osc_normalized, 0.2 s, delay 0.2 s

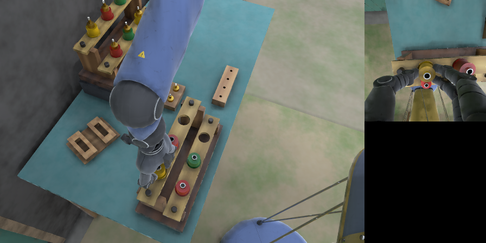R 594 14 205, 0 -4 -100, -5 -100 4, 28, tips 0 -24 176, 15 26 178, -15 26 178. Base. Camera 425 231 944, 20 -46 -86, -90 -43 2

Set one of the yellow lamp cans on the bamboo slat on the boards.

[0.000, 0.000, 0.000, 0.000, 0.000, 0.000, 0.63, 0.000, -0.151, 0.053, 0.000, 0.132, 0.043, 0.000, 0.123, 0.037, 0.000, 0.000, 0.000]
